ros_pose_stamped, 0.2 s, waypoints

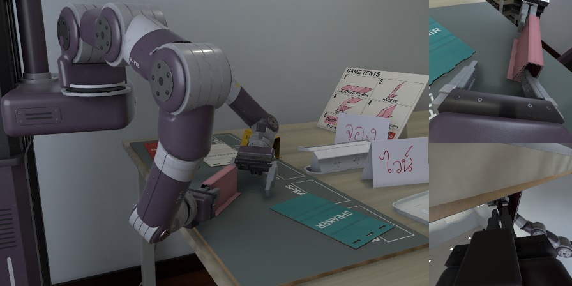R 288 -225 60, 71 69 -17, -70 72 0, 10. L 412 -149 32, -53 -68 -51, -78 63 -2, 94. Base. Camera 29 -977 400, 32 91 -27, 94 -33 0
right_pose: {position: {x: 0.2878, y: -0.2247, z: 0.0599}, orientation: {x: -0.288, y: 0.708, z: 0.241, w: 0.598}}
right_gripper: {position: 0.0098}
left_pose: {position: {x: 0.4116, y: -0.1490, z: 0.0317}, orientation: {x: 0.371, y: -0.785, z: 0.221, w: 0.443}}
left_gripper: {position: 0.0940}
base: {forward: 0.0000, left: 0.0000, turn_left: 0.000}

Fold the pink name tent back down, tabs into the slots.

right_pose: {position: {x: 0.2776, y: -0.2346, z: 0.0620}, orientation: {x: -0.288, y: 0.708, z: 0.242, w: 0.598}}
right_gripper: {position: 0.0099}
left_pose: {position: {x: 0.4114, y: -0.1493, z: 0.0298}, orientation: {x: 0.370, y: -0.787, z: 0.223, w: 0.440}}
base: {forward: 0.0001, left: 0.0000, turn_left: 0.000}
